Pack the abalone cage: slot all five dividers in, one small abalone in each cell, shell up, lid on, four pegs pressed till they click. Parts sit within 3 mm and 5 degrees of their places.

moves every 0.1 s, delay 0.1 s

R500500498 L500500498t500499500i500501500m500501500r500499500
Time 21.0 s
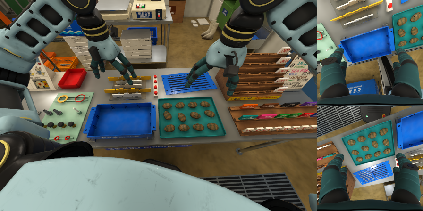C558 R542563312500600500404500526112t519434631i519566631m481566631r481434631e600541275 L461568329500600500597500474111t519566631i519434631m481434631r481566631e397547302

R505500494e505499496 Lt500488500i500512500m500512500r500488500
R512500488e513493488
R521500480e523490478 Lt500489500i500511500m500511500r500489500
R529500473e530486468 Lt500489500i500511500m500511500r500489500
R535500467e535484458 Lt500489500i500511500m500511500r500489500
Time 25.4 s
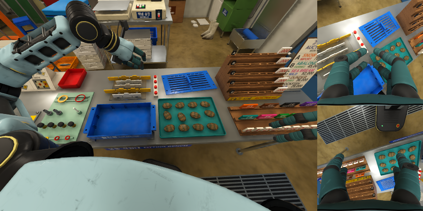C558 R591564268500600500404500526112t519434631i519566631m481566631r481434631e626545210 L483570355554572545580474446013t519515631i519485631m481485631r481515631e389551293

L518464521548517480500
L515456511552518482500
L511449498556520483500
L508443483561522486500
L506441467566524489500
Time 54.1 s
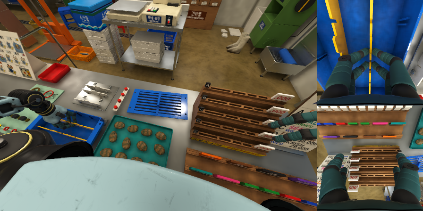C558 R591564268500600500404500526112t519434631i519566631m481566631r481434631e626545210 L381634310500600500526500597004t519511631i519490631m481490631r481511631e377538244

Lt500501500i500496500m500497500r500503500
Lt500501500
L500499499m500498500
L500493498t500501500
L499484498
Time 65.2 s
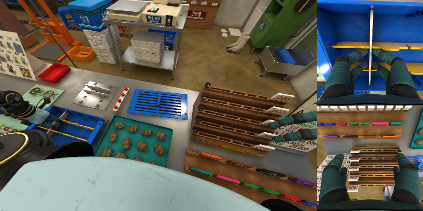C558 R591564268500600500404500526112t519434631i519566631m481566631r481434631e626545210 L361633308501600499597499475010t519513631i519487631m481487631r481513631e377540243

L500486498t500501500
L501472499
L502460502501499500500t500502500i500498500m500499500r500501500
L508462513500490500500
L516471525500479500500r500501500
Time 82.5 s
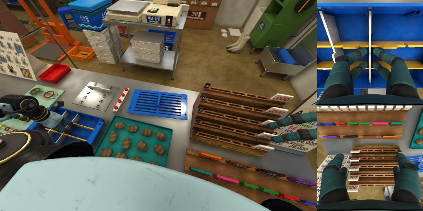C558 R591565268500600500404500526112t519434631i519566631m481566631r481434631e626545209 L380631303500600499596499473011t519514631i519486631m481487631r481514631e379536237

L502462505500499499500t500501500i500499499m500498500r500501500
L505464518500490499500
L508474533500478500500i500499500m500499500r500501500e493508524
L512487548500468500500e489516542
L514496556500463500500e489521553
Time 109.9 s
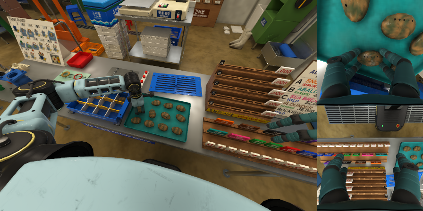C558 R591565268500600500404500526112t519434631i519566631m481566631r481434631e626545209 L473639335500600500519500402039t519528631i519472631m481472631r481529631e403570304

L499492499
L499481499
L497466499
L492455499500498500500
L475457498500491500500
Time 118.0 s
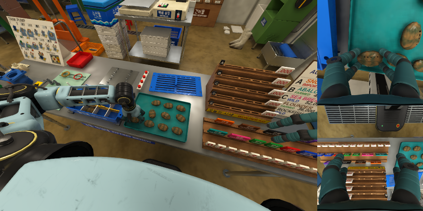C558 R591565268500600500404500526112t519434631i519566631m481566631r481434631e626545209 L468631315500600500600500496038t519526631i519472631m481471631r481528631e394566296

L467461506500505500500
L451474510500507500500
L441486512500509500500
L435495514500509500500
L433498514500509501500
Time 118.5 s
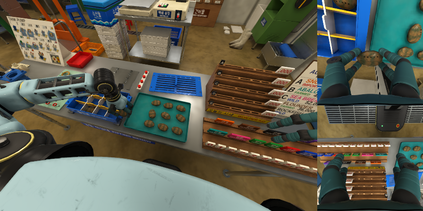C558 R591565268500600500404500526112t519434631i519566631m481566631r481434631e626545209 L450620320501600500599499486038t519526631i519472631m481471631r481528631e383554282

L433500515500509501500
L434500514500509501500
L438502513500509501500
L444505511500508501500
L458514509501506501500
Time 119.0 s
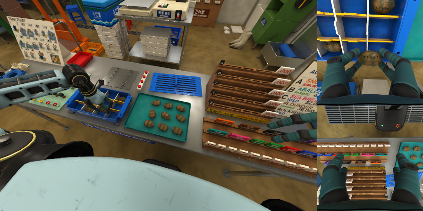C558 R591565268500600500404500526112t519434631i519566631m481566631r481434631e626545209 L426621326501600500597499475038t519526631i519472631m481471631r481528631e378547269

L472523505
L485526502500502501500
L494523500500501500500
L498515499
hold
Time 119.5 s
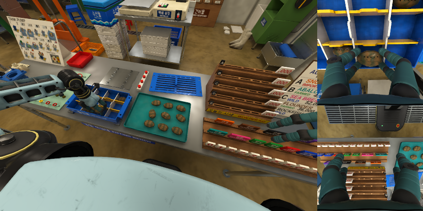C558 R591565268500600500404500526112t519434631i519566631m481566631r481434631e626545209 L417630328501600500596499470038t519526631i519472631m481471631r481528631e377546268

hold
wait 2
Lt500501500i500501500m500501500r500499500
Lt500509500i500493500m500494500r500507500
Lt500517500i500485500m500486500r500515500
Lt500518500i500483500m500484500r500516500
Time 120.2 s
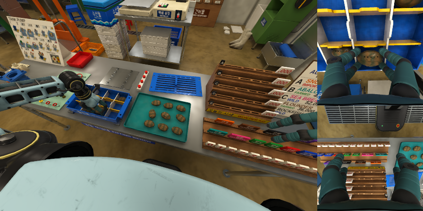C558 R591565268500600500404500526112t519434631i519566631m481566631r481434631e626545209 L417630328500600500596500470046t519531631i519469631m481469631r481531631e377546268

Lr500512500
hold
hold
hold
L500496499
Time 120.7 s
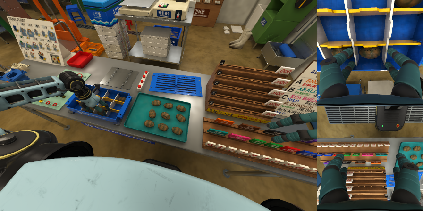C558 R591565268500600500404500526112t519434631i519566631m481566631r481434631e626545209 L417630328500600500596500470075t519546631i519454631m481455631r481545631e377546268

L500488499
L505479500t500488500i500512500m500512500r500488500
L515472502500498500500
L531475506500496500500t500489500i500512500m500512500r500488500
L547485510500494500500t500499500i500503500m500503500r500497500
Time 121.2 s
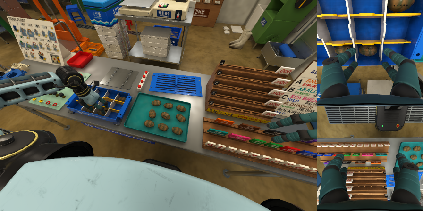C558 R591565268500600500404500526112t519434631i519566631m481566631r481434631e626545209 L420623329501600500596500471056t519536631i519463631m481464631r481536631e377545267

L559494513500493500500t500498500i500503500m500503500r500497500
L565500514500493500500t500498500i500503500m500503500r500497500
L568501514500493500500e528529557
L568502514501493500500t500499500i500501500m500501500r500499500e534528556
L568502514501492500500e540525555
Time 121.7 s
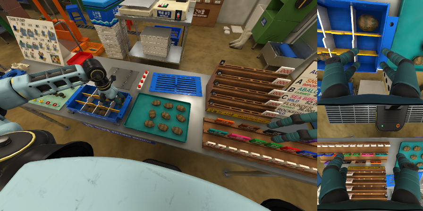C558 R591565268500600500404500526112t519434631i519566631m481566631r481434631e626545209 L444621334500600499598500481048t519533631i519468631m481468631r481532631e383555283

L568502514501492500500
L568502513501492499500
L568502513501493499500
L568502513501493499500
L568502514501493500500
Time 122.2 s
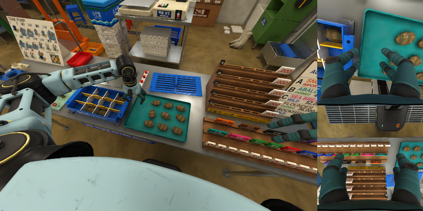C558 R591565268500600500404500526112t519434631i519566631m481566631r481434631e626545209 L475622340500600500600500493048t519533631i519468631m481468631r481532631e406565307

L563504513501493500500
L556508511501493500500
L542512508501495499500
L526516504
L512515502
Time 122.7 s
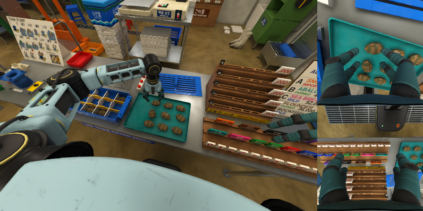C558 R590565268500600500404500526112t519434631i519566631m481566631r481434631e625545209 L496625345499600500600501502048t519533631i519468631m481468631r481532631e425570315

L504511500
hold
hold
hold
hold
hold
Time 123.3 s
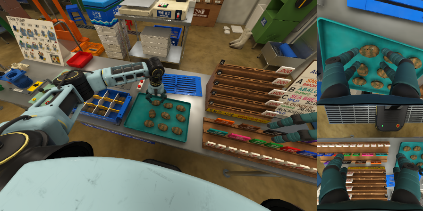C558 R591565268500600500404500526112t519434631i519566631m481566631r481434631e625545209 L498628345500600501600500502048t519533631i519468631m481468631r481532631e426571315

hold
L498499499
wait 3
L498506499500499500500
L497513498500498500500
L497520498
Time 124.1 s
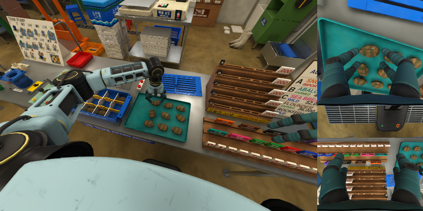C558 R591565268500600500404500526112t519434631i519566631m481566631r481434631e625545209 L497629345500600500600500502048t519533631i519468631m481468631r481532631e426571315

L497523498
L498522498
L499519499
L499513499
hold
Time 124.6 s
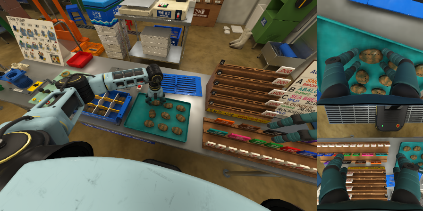C558 R591565268500600500404500526112t519434631i519566631m481566631r481434631e625545209 L497637345500600500600500503048t519533631i519468631m481468631r481532631e426574314

hold
Lt500495500i500505500m500505500r500495500
hold
Lt500495500i500505500
Lt500494500i500506500m500505500r500495500
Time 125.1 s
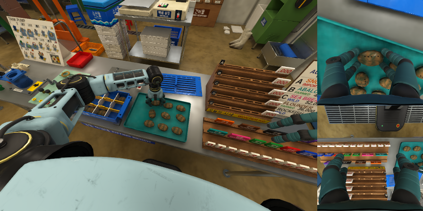C558 R591565268500600500404500526112t519434631i519566631m481566631r481434631e625545209 L497638345500600500600500503044t519530631i519470631m481469631r481530631e426575314

Li500501500m500506500r500499500
hold
L500500499t500498499i500504499m500503499r500497499
L500493499
L499483499
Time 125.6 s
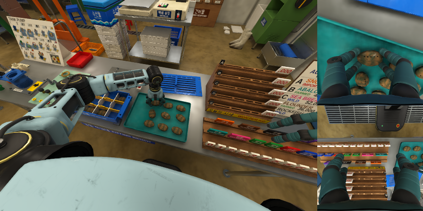C558 R591565268500600500404500526112t519434631i519566631m481566631r481434631e625545209 L497638345500600500600500503038t519526631i519472631m481472631r481528631e426574314

L498468499
L493458500
L479457503500502500500
L462462506499503500500
L445475510499505500500
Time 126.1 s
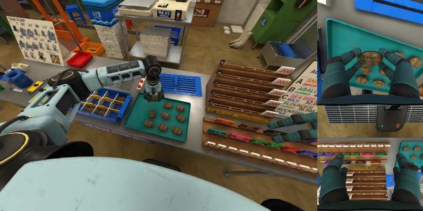C558 R590565268500600500404500526112t519434631i519566631m481566631r481434631e625545209 L491623346500600501600500502037t519526631i519472631m481472631r481528631e420568314

L435487512499506500500
L430496513500506500500
L429499512500506501500
L429500512500506501500
L430500512500506501500
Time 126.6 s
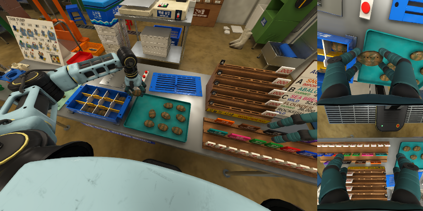C558 R591565268500600500404500526112t519434631i519566631m481566631r481434631e626545209 L464620352501600500600499493037t519526631i519472631m481472631r481528631e402564305

L430500513500506501500
L429500513500506501500
L429500513500507500500
L429499513500507500500
L430499513500506500500
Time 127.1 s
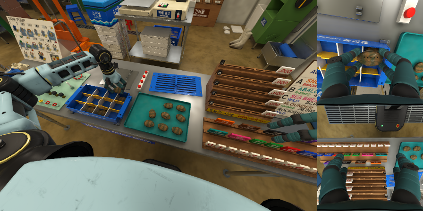C558 R591565268500600500404500526112t519434631i519566631m481566631r481434631e626545209 L435620358501600500599499484037t519526631i519472631m481472631r481528631e391559294

L430499512500506501500
L430500512500506501500
L430500512501506501500
L431500512501506501500
L432500512501506501500
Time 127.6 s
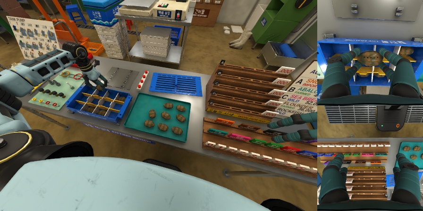C558 R591565268500600500404500526112t519434631i519566631m481566631r481434631e626545209 L407620364501600500597499475037t519526631i519472631m481472631r481528631e387557289

L440505510500506501500
L451511508500505501500
L467516505
L482518502
L493514500
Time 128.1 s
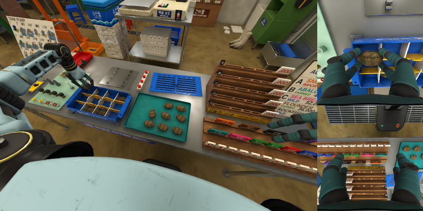C558 R591565268500600500404500526112t519434631i519566631m481566631r481434631e626545209 L388624368501600499595499470037t519526631i519472631m481472631r481528631e388558291

hold
hold
hold
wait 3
L501500498
L502500498
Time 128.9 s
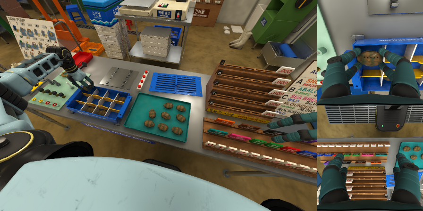C558 R591565268500600500404500526112t519434631i519566631m481566631r481434631e626545209 L387626368500600500595500470037t519526631i519472631m481472631r481528631e389559291

hold
hold
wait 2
Lt500504500i500498500m500497500r500502500
Lt500513501i500489501m500488501r500511501
Lt500519500i500482500m500483500r500517500
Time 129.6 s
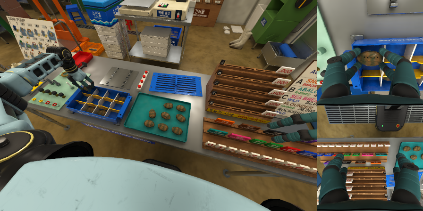C558 R591565268500600500404500526112t519434631i519566631m481566631r481434631e626545209 L388626368500600500595500470044t519530631i519470631m481469631r481531631e389559291

Lm500485500r500515500
Li500488499m500485499
Li500488499
Li500494499m500496500
L501498499i500498500
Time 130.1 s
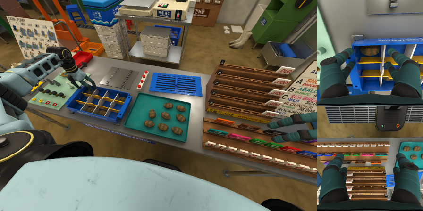C558 R591565268500600500404500526112t519434631i519566631m481566631r481434631e626545209 L388626368500600500595500470075t519545631i519453631m481453631r481545631e389559291

L503491498m500501500
L506484496500501500500t500493500i500507500m500507500r500495500
L518482491500505500500t500487500i500513500m500512500r500489500
L532484485500510500500m500513500r500489500
L548491479500515500500t500495500i500505500m500505500r500490500
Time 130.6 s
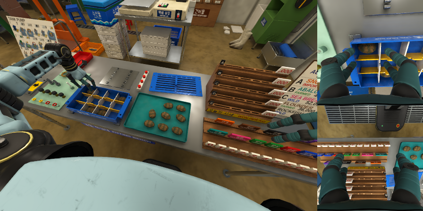C558 R591565268500600500404500526112t519434631i519566631m481566631r481434631e626545209 L391622367500600500594500467059t519536631i519461631m481460631r481539631e388558290

L558496475500518499500t500497500i500505500m500505500r500495500
L564500473500519499500i500503500e497496496
L566501472500520499500t500498500i500503500
L567502472499520499500t500498500i500503500m500503500r500497499
L567502471499520499500t499500500i500501500m500501500r500499500
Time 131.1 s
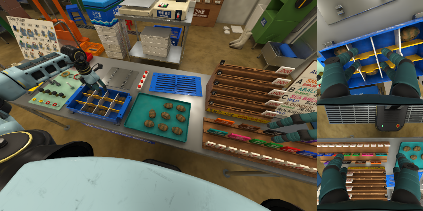C558 R591565268500600500404500526112t519434631i519566631m481566631r481434631e626545209 L417621356499600501581501442048t519531631i519467631m481467631r481533631e385555286

L567502472499520499500t500501500i500501500m500501500
L567502471499520499500t500501500
L567502472499520499500
L567502472499520499500
L566502472500520499500
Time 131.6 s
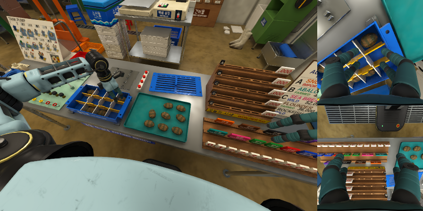C558 R591565268500600500404500526112t519434631i519566631m481566631r481434631e626545209 L442621346499600500564501423048t519532631i519468631m481468631r481532631e387558290

L566502472500520499500e526513529
L566502471500520499500e531513531
L566501472500520499500
L566502472500520499500
L564502473500520500500
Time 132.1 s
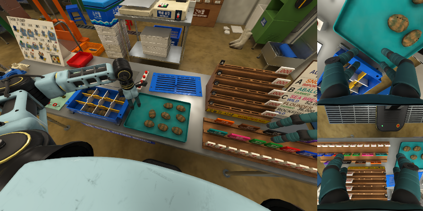C558 R591565268500600500404500526112t519434631i519566631m481566631r481434631e626545209 L472623333500600500537501407048t519532631i519468631m481468631r481532631e401565303

L558505475500518500500
L549508479500516499500
L534513485500511499500
L519516491
L508513495
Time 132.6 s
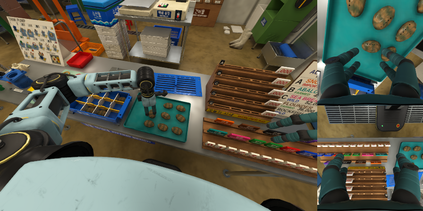C558 R590565268500600500404500526112t519434631i519566631m481566631r481434631e625545209 L490626325500600500517500402048t519532631i519468631m481468631r481532631e415570311

hold
hold
hold
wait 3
L498500499
hold
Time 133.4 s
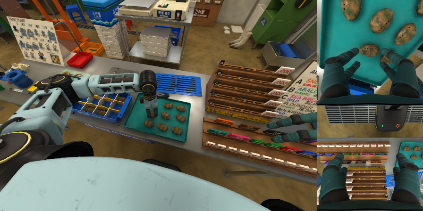C558 R591565268500600500404500526112t519434631i519566631m481566631r481434631e625545209 L491628325500600501517500401048t519532631i519468631m481468631r481532631e416571311

hold
hold
L499501499500495500500
L499501499500489500500
L499501500500482500500
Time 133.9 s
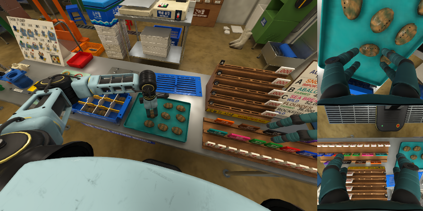C558 R591565268500600500404500526112t519434631i519566631m481566631r481434631e625545209 L491628325500600500522500402048t519532631i519468631m481468631r481532631e415571311

L500501500500475500500
L500501500500469500500
L499501499500465500500
L499501499500463500500
L499501499500462500500
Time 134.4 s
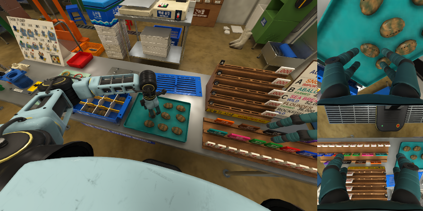C558 R591565268500600500404500526112t519434631i519566631m481566631r481434631e625545209 L491629325500600500560500420048t519532631i519468631m481468631r481532631e415573310

L499501500500462500500
L499501499500462500500
L500501499500462500500
L500501499500462500500
L500502500500462500500
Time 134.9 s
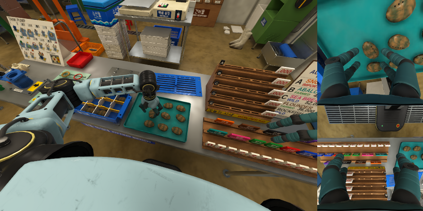C558 R591565268500600500404500526112t519434631i519566631m481566631r481434631e625545209 L491629325500600500591500458048t519532631i519468631m481468631r481532631e416575310

L499502499500462500500
L499501499501462500500
L499501499501462500500
L500501499500462500500
L500501500500462500500
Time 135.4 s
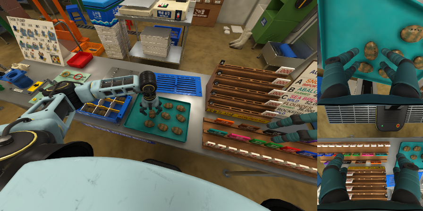C558 R591565268500600500404500526112t519434631i519566631m481566631r481434631e625545209 L491630325500600500598500517048t519532631i519468631m481468631r481532631e416578308

L500501500500462500500
L499502499500462500500
L499501499500462500500
L499501499500462500500
L499501499500462500500
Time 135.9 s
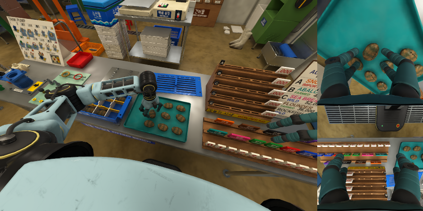C558 R591565268500600500404500526112t519434631i519566631m481566631r481434631e625545209 L491630326500600500575500566048t519532631i519468631m481468631r481532631e416580307

L500502499500462500500
L499502499500462500500
L499502499500462500500
L499501500500463500500
L500501499500464500500
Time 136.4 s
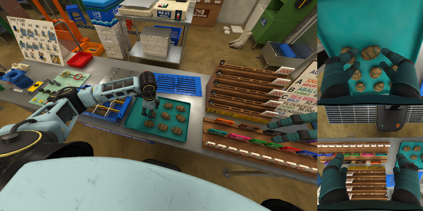C558 R591565268500600500404500526112t519434631i519566631m481566631r481434631e625545209 L491631326500600500530500595048t519532631i519468631m481468631r481532631e417583306

L500501499500465500500
L500503499500467500500
L499509499500476500500
L499515500500485500500
L499520500
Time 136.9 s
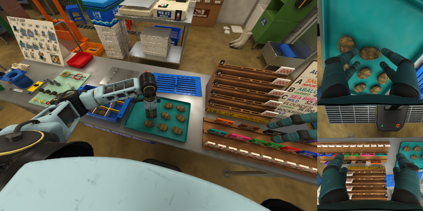C558 R591565268500600500404500526112t519434631i519566631m481566631r481434631e625545209 L491633326500600500489500599048t519532631i519468631m481468631r481532631e417586304

L499520499
L500515499
Lt500495500i500505500m500505500r500495500
Lm500501500
Lt500495500i500505500r500495500
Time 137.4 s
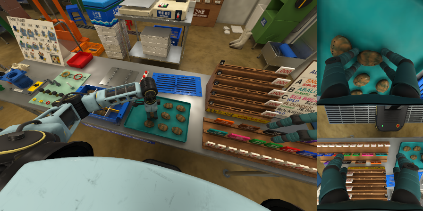C558 R591565268500600500404500526112t519434631i519566631m481566631r481434631e626545209 L491639326500600500487500599042t519529631i519471631m481470631r481531631e418587303

Lt500495500i500505500m500498500r500495500
Li500501500
Lt500501500r500494500
Lt500499499i500503499m500503499r500496499
hold
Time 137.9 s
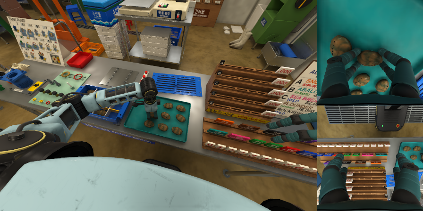C558 R591565268500600500404500526112t519434631i519566631m481566631r481434631e626545209 L491638326500600500487500599037t519526631i519472631m481469631r481531631e418587303

L499500498t500498500m500503500
L499493499
L499482499
L498467500
L495457500500502500500
L488458501501510500500
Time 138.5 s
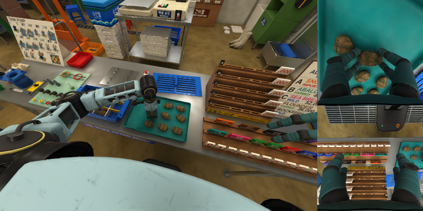C558 R591565268500600500404500526112t519434631i519566631m481566631r481434631e625545209 L491632326501600500487500599036t519525631i519473631m481471631r481530631e417585305

L481466503502517500500
L483478502502516500500
hold
hold
hold
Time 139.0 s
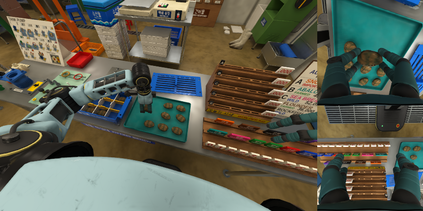C558 R591565268500600500404500526112t519434631i519566631m481566631r481434631e626545209 L486621327501600502504498600036t519525631i519473631m481471631r481530631e413580305

hold
hold
L488499501501512499500
L477498504503525498500
L467498505504534498500
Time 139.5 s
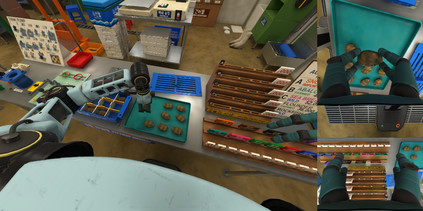C558 R591565268500600500404500526112t519434631i519566631m481566631r481434631e625545209 L484621327501600502511498599036t519525631i519473631m481471631r481530631e412580305

L463499506504538498500
L461499506504539498500
L461500507505539498500
L461500506505538498500
L461500507505538498500
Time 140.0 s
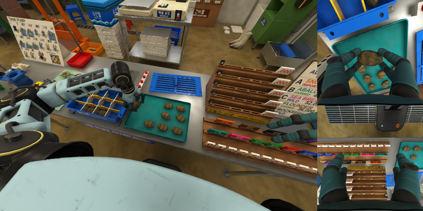C558 R591565268500600500404500526112t519434631i519566631m481566631r481434631e626545209 L468620331508599506564490576036t519525631i519473631m481471631r481530631e394569295

L461499507504539498500
L461500507504539498500
L461500507505539498500
L461500507505538498500
L462500506505538498500
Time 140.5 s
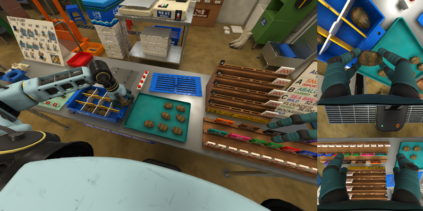C558 R591565268500600500404500526112t519434631i519566631m481566631r481434631e626545209 L452620334515599506594484530036t519525631i519473631m481471631r481530631e384558283

L463501506505537498500
L468506505504533498500r500498500
L474511504503527498500
L483516503502518499500
L490518501
